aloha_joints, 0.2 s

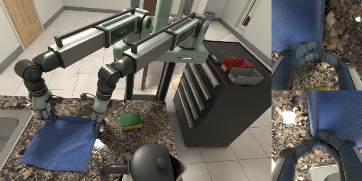R joints 36 89 208 0 -89 -30, 560 -538 933, 0 0 -100, 99 -10 0, 0, tips 0 -7 146, 12 9 146, -12 9 146. L joints -41 88 253 8 -75 35, 577 -338 935, 9 -25 -96, -99 8 -11, 0, tips 0 6 145, 12 -7 148, -12 -10 145. Torso joints 681. Camera 974 -220 1503, -72 7 -69, 2 100 8
[-0.722, 1.543, 0.253, 0.139, -1.307, 0.611, 0.00, 0.000, 0.006, 0.145, 0.012, -0.007, 0.148, -0.012, -0.010, 0.145, 0.624, 1.552, 0.208, 0.001, -1.552, -0.519, 0.00, 0.000, -0.007, 0.146, 0.012, 0.009, 0.146, -0.012, 0.009, 0.146, 0.681]

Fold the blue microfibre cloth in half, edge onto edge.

[-0.756, 1.545, 0.223, 0.131, -1.307, 0.646, 0.00, 0.000, -0.016, 0.133, 0.012, 0.015, 0.137, -0.012, 0.004, 0.139, 0.657, 1.556, 0.176, 0.000, -1.558, -0.552, 0.00, 0.000, 0.018, 0.131, 0.012, -0.008, 0.138, -0.012, -0.008, 0.138, 0.681]
